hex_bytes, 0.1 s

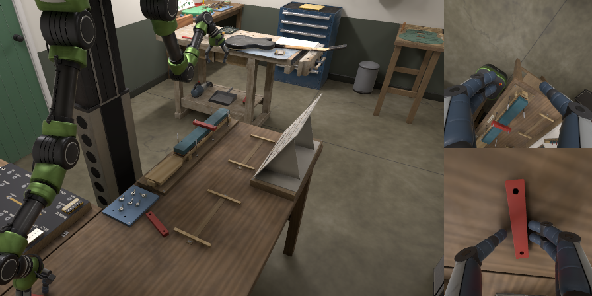R -524 909 518, -1 100 -6, -16 -6 -99, 35, tips 0 -26 145, 12 25 146, -12 26 146. L -20 640 1810, 0 100 0, 100 0 2, 71, tips 0 45 145, 12 -43 146, -12 -44 146. Base. Camera 1787, 1 57 82, 100 -2 0

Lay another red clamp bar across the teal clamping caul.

800800800800800800C958008008008007EA8008007EF8008008008008008008006F0800800800800800800800800800800800800
